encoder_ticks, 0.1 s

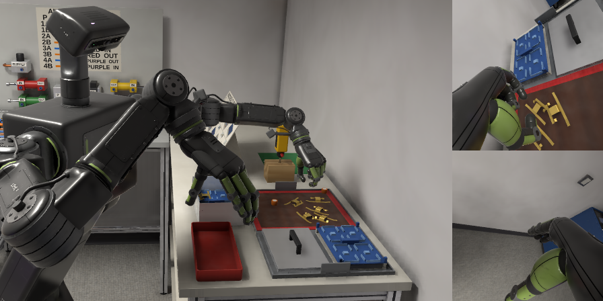R joints 92 42 -54 114 -110 109 -119, 461 -168 363, 0 0 -100, 100 0 0, 96, tips 15 -12 123, 21 106 124, 4 106 125, -13 107 122, -28 104 102. L joints 49 77 -48 54 119 -69 -76, 454 601 115, 8 4 -100, -76 65 -4, 14, tips 18 -26 106, 18 -68 108, 7 -43 74, -10 -40 66, -22 -39 60. Torso joints 468. Base. Camera 769 -934 754, -35 88 -33, 92 38 5
3090,2525,1436,3348,796,3292,689,96,15,-12,123,21,106,124,4,106,125,-13,107,122,-28,104,102,2603,2928,1502,2667,3398,1265,1180,14,18,-26,106,18,-68,108,7,-43,74,-10,-40,66,-22,-39,60,468,0,0,2048

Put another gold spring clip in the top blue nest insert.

3089,2527,1437,3347,796,3291,687,96,15,-12,123,21,106,124,4,106,125,-13,107,122,-28,104,102,2603,2929,1502,2671,3398,1266,1183,14,18,-26,106,18,-68,108,7,-43,74,-10,-40,65,-22,-39,59,468,-1,3,2029
